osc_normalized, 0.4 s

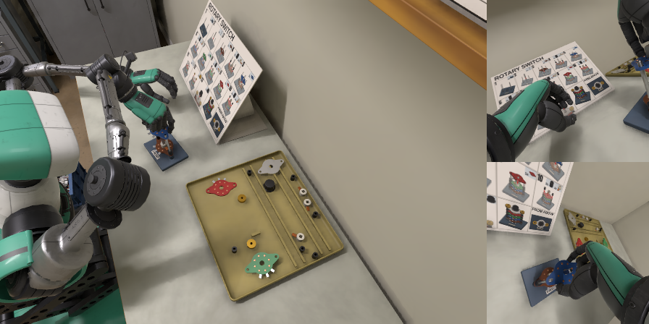R 492 66 121, -2 0 -100, 76 -65 -2, 33, tips 15 14 124, 15 78 125, 6 45 63, -10 43 55, -22 42 51. L 569 224 78, 50 -43 -75, -75 22 -63, 20, tips 15 -30 124, 21 -64 125, 4 -65 125, -12 -65 122, -27 -67 109. Base. Camera 432 -577 806, 27 51 -82, 89 -45 2

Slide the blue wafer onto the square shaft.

[0.001, 0.001, -0.024, 0.000, 0.000, 0.000, 0.63, -0.004, -0.029, 0.002, -0.005, 0.026, -0.002, 0.000, 0.000, 0.000, 0.000, 0.000, 0.000, 0.000, 0.000, 0.000, 0.000, 0.000, 0.000, 0.000, 0.000, 0.000, 0.58, 0.000, 0.000, 0.000, 0.000, 0.000, 0.000, 0.000, 0.000, 0.000, 0.000, 0.000, 0.000, 0.000, 0.000, 0.000, 0.000, 0.000, 0.000]
